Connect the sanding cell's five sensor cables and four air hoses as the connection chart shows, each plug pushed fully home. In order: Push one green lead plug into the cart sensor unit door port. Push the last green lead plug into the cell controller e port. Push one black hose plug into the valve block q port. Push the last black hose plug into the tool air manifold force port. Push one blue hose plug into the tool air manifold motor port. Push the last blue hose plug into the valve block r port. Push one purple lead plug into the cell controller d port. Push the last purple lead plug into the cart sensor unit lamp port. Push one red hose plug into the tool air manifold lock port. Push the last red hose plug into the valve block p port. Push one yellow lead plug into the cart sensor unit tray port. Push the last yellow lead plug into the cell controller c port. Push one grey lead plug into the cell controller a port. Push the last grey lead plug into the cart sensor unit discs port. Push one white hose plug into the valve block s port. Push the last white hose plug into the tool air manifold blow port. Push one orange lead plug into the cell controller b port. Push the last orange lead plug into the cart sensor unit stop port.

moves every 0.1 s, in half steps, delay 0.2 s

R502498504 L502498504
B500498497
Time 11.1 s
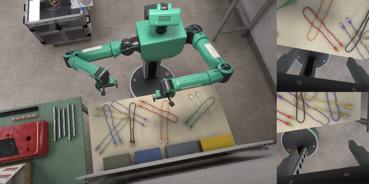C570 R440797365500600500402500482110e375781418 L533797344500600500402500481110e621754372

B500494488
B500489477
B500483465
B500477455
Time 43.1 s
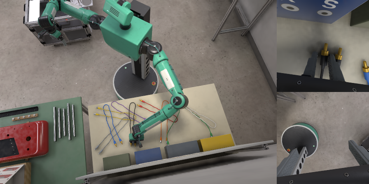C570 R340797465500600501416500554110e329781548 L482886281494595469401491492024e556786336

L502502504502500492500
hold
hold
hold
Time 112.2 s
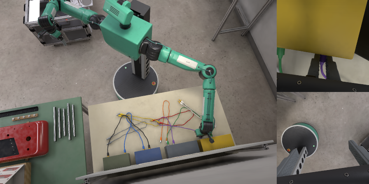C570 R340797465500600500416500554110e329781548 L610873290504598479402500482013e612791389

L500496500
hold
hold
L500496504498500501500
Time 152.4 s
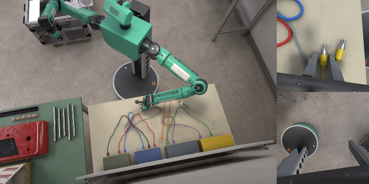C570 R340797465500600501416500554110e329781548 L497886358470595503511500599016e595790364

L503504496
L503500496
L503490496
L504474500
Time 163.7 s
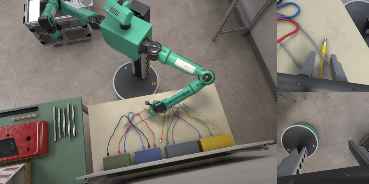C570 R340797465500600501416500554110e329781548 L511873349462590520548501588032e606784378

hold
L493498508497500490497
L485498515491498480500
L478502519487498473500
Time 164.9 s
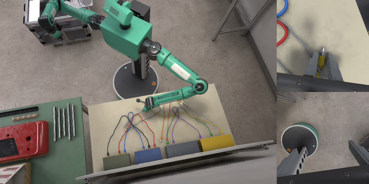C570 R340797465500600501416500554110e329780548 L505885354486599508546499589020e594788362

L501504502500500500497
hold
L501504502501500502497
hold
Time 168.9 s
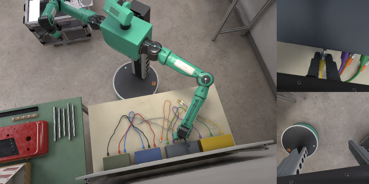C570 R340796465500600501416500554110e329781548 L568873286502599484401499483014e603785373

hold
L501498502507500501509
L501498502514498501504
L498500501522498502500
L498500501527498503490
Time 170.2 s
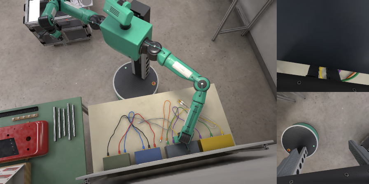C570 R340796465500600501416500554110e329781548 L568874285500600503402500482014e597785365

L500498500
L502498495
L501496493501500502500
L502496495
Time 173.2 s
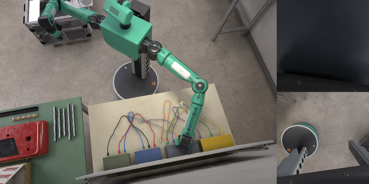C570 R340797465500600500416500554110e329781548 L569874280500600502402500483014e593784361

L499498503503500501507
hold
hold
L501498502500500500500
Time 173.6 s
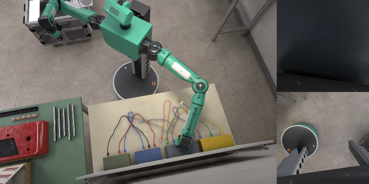C570 R340797465500600501416500554110e329780548 L569874280499600503401500483021e594784361

L500496504487498498500
L499496510475498496500
L499494514469500494500
L499492514468500495500
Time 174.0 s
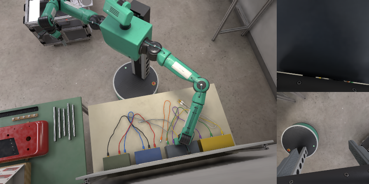C570 R340797464500600501416500554110e329780548 L569874281501600493402500482021e598784366

L499494510473500497500
L498498508482500496500
L497498504490500499500
L499498503
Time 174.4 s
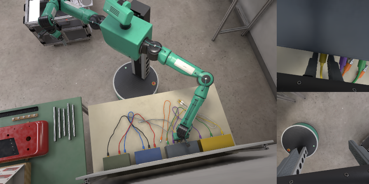C570 R340796465500600501416500554110e329780548 L568873283505596473402500482021e604784374

hold
L501498502500500500479
L501498502
hold
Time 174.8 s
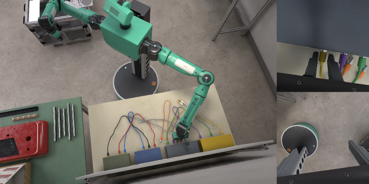C570 R340796465500600501416500554110e329780548 L568873283504596472402499482014e604784375

hold
hold
hold
hold
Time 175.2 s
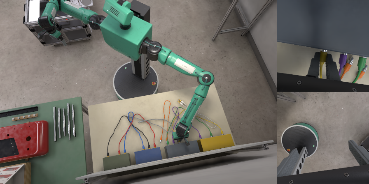C570 R340797465500600501416500554110e329780548 L568873283504596472402499482014e604784375

hold
L502498504
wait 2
L501498502
L503498496
L502498492
L504498486
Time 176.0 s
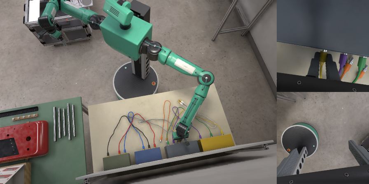C570 R340796465500600501416500554110e329780548 L568873283504596472402499482014e604784375

L506498485
hold
L505498488
hold
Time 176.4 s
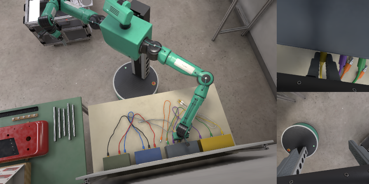C570 R340797465500600500416500554110e329781548 L568873283504596474402499482014e604784374

hold
L504498495
L501496502496498500512
hold
L502496504497500499500
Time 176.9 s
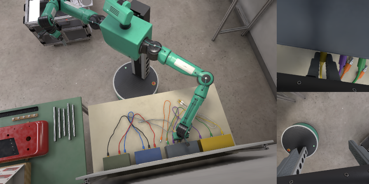C570 R340797465500600501416500554110e329781548 L568873282504596473402499482024e604784374

L500496504
hold
L498486505
L498474513
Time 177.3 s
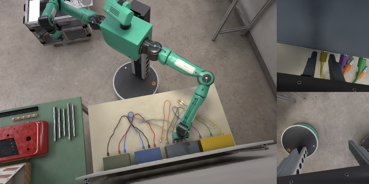C570 R340796465500600501416500554110e329780548 L568872283505596472402499482026e604784375

L491460530500504500500
L482452546502514499505
L473464551502532499500
L464482552503550501505
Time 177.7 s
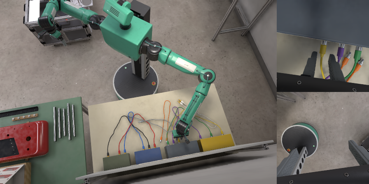C570 R340796465500600501416500554110e329780548 L566865289503596472401500486031e608784381

L456492549504558500500e509508525
L453498544504560498505
L449498540504560498500
L449498540504558500505
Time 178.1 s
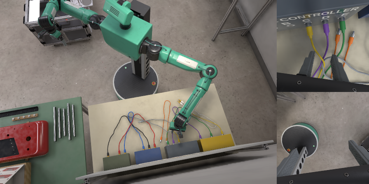C570 R340797465500600501416500554110e329781548 L557862299493597475404500528041e611785387

L447496536504558498500
L448498533504558498504
L446500534504560498500
L446502534503560496505
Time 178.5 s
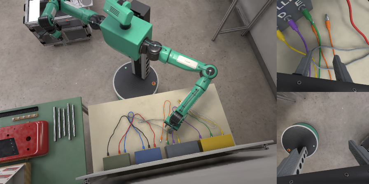C570 R340797465500600501416500554110e329780548 L545862307485597483426500567050e610784385

L447506536501560497500
L449512535501558497505
L452522533501558497500
L456530531503558496500
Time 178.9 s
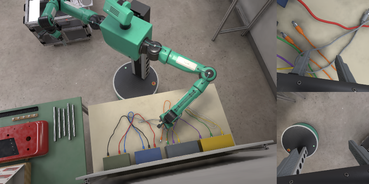C570 R340797465500600501416500554110e329780548 L534864314481598493463500593060e608784380

L460538531500558496500
L463546527498552496500
L471552523501532497500
L481556515500514500503
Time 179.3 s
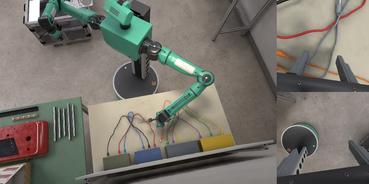C570 R340797465500600501416500554110e329780548 L524873321483599501506500600060e603784372

L487554509
L491546505
L496528502
L498510501500500500460
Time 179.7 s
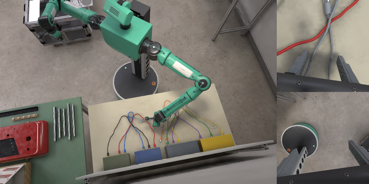C570 R340797465500600501416500554110e329780548 L521885323483599502512500599063e598786367

L501500502500500500460
L501498502500500500460
L501500502500500500490
L501500502500500500490
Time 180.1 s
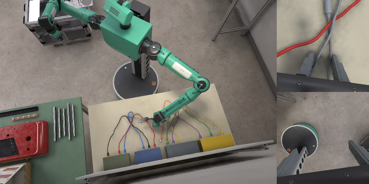C570 R340797465500600501416500554110e329780548 L521886323483599502512500599021e598786366

L501498502500500500490
L501498502500500500490
L500500500500500500483
hold
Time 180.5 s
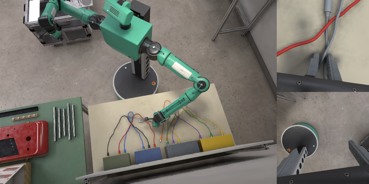C570 R340797465500600501416500554110e329780548 L521886323483599502513500599017e598786366

L501498502
L502498504
L505498513500496500500
L511496528500492500500
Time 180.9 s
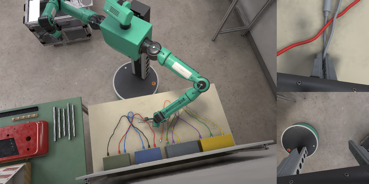C570 R340797465500600501416500554110e329780548 L521886323483599502513500599004e598786366

L519494542499486498500
L524492551499480498500
L525492557500476500500
L525494557502476499500
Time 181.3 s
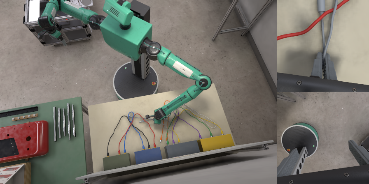C570 R340797465500600501416500554110e329780548 L524886331484599500502500600004e602785372

Re497504495 L526494556501474497500e528498546
L527494554501474497500
L532494551502476499500
L540496551502476499500
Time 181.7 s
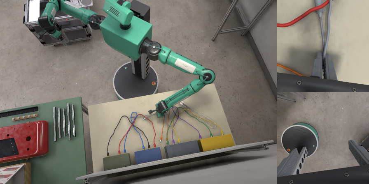C570 R340797465500600501416500554110e329780548 L530884343486599497482500598004e609784382

L543496545501474497500
L546498541501474497500
L548500537502476499500e523494563
L552500536500476500500e520496569
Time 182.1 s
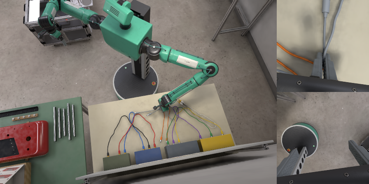C570 R340797465500600501416500554110e329780548 L539884353488599495464500593004e615781395

L552498536499474498500e520488569
L550498536501476497500e515490565
L541500528502484499500e508492548
L528500519500492500524
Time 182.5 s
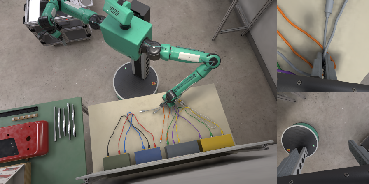C570 R340796465500600501416500554110e329780548 L550884360490599494447500585004e619780410

L515498510
hold
hold
hold
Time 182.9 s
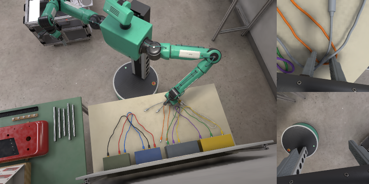C570 R340797465500600501416500554110e329781548 L554884363490599493444500583028e620778415

hold
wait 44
L500496500
L495482498
L487466493497500504500
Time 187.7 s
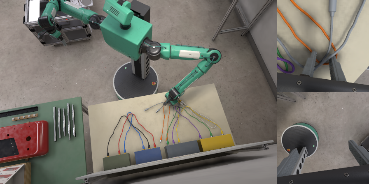C570 R340797465500600501416500554110e329781548 L554884363490599493444500583028e620778415

L472454483497500506500
L458454473495500507503e501512493
L442468461494500510500
L431482454492500511500
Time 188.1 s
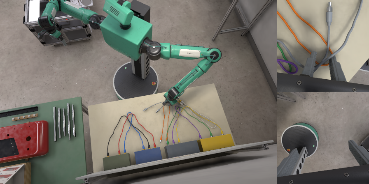C570 R340797465500600501416500554110e329781548 L548875359486599491444500583031e620779416

L427490451492500511500
L424490448491500512504e481518424
L425490450491500512500e476516427
L427490454492500511500e472514429
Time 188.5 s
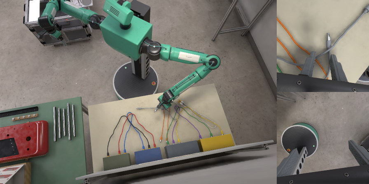C570 R340797465500600501416500554110e329781548 L532872348478596485444500583035e616782400

L439492460495500507500
L453494469497500506500
L473496485
hold
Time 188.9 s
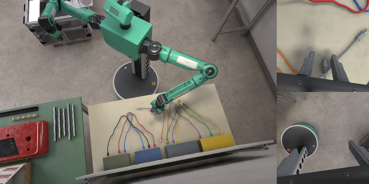C570 R340797465500600501416500554110e329780548 L518871339472594482444500583035e611784386

hold
L503498501
L501498502
L499492514498508501500
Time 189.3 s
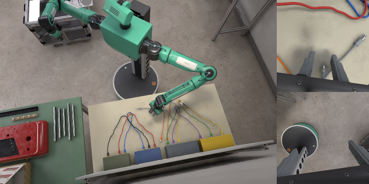C570 R340796465500600501416500554110e329780548 L517871338472594481444500583035e610784385

L495484532496516502500
L482476554497532504500
L467474568498548505497
L449480565497554506500
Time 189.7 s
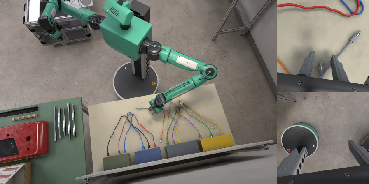C570 R340797465500600501416500554110e329780548 L515868345468593484456500590035e612784389

L434494550498554508500
L432518526499546507500
L442538502500534504500
L466538489499520503500
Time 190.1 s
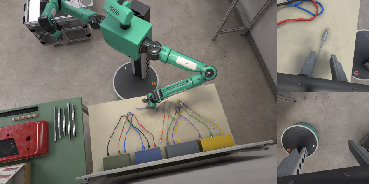C570 R340797465500600501416500554110e329780548 L502867355459591497493500600032e608784380

L488528486
L501512493
L502502499
hold
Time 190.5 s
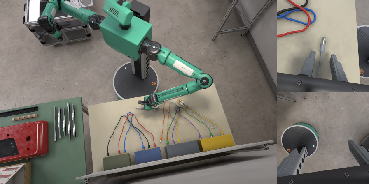C570 R340797465500600501416500554110e329780548 L497873353458591500502501600032e602785372

hold
hold
hold
L490524503501498502491
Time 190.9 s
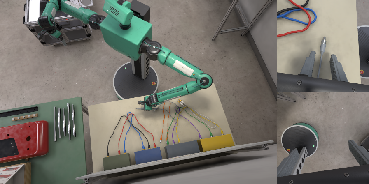C570 R340797465500600501416500554110e329780548 L497874353458591500502501600032e602785372

L479550503
L478554501
L480544502
L488526502500500500500e476506472
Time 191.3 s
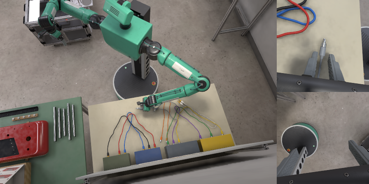C570 R340797465500600501416500554110e329780548 L493882353458591501501500600023e597787365

L496508502500500500477e488498486
hold
hold
L501500502
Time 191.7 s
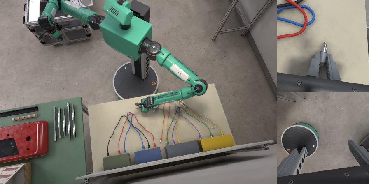C570 R340796465500600501416500554110e330780549 L492886353458591501501500600014e594788362

L501498502
L501486502
L504468500
L513444495500494500500
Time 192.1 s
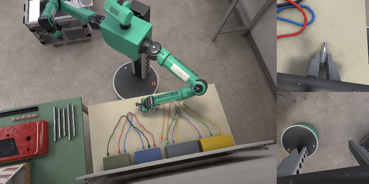C570 R340797465500600501416500554110e329780549 L492885353458591501501500600014e594787362

L525424491500488500500
L542416481500474500500
L556414474501460502500
L567420468501452502500e553500596
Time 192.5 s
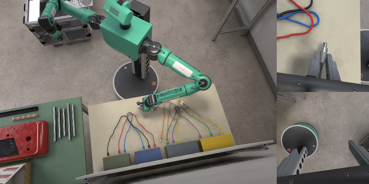C570 R340797465500600501416500554110e330780549 L497870350458591496490500600014e603785374

L575428463500450500500
L584444458500452500500
L593462453500452500500
L600482449500450500500e522510573
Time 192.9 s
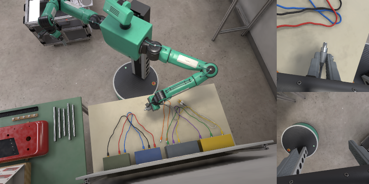C570 R340797465500600501416500554110e329780548 L513854342462590481455499589014e614785394

L604496449500448500500e517510564
L604504447500450500500e511506549
L604508447499450498500e506506536
Re500500500 L603510450499448498500e504504528
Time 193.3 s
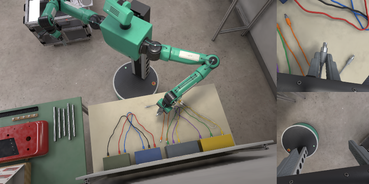C570 R340797465500600501416500554110e329781548 L535852330471590469425499566014e619786409

L603510450499448498500e503502519
L602510448500450500500e501508511
L602510448498450501500e499506503
L597514449497452499500e498504492
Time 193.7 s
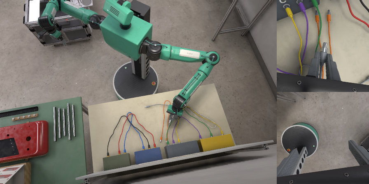C570 R340797465500600501416500554110e329780548 L558855318486591460405499532014e619788414

L588518449499454498500e496500477
Re499504498 L577524449500458500500e494500464
L565532448500464500500e491502459
L556536449499472498500e490502457
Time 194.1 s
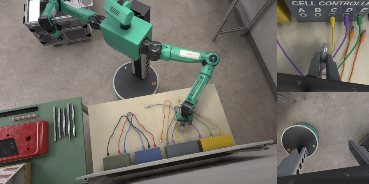C570 R340797465500600501416500554110e329781548 L577860306501591458400499497014e619788410

L547538453499484498500
L532536459
L519534469
L509526479
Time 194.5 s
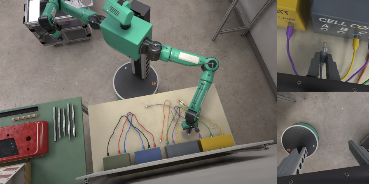C570 R340796465500600501416500554110e329780548 L588868295507590458401500483014e616788400

L503516489
hold
hold
hold
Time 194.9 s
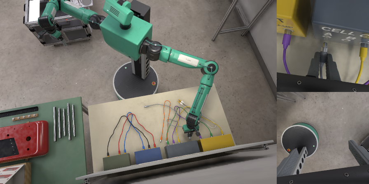C570 R340797465500600501416500554110e329780548 L589873292507590458401500483014e615787396

hold
hold
hold
hold
